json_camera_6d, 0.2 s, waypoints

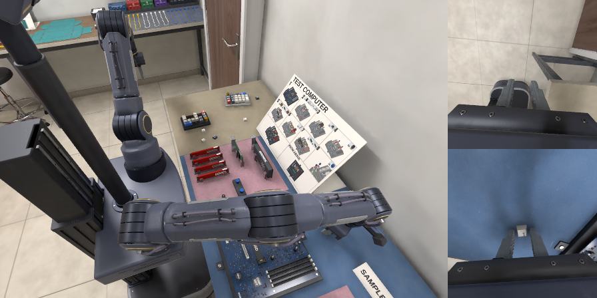R 349 265 766, -11 56 82, -72 52 -46, 28. L -452 -381 1218, 3 67 74, 95 -25 19, 29. Base. Camera 770, -2 -67 -74
{"right": {"position": [0.349, 0.265, 0.766], "rotation": [0.686, 0.642, -0.344, -0.719, 0.524, -0.457], "gripper": 0.028}, "left": {"position": [-0.452, -0.381, 1.218], "rotation": [-0.313, -0.699, 0.643, 0.949, -0.250, 0.190], "gripper": 0.029}, "base": [0.000, 0.000, 0.000]}

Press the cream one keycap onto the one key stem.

{"right": {"position": [0.349, 0.265, 0.766], "rotation": [0.686, 0.642, -0.344, -0.719, 0.524, -0.456], "gripper": 0.016}, "left": {"position": [-0.452, -0.381, 1.218], "rotation": [-0.313, -0.699, 0.643, 0.949, -0.250, 0.190], "gripper": 0.029}, "base": [0.000, 0.000, 0.000]}
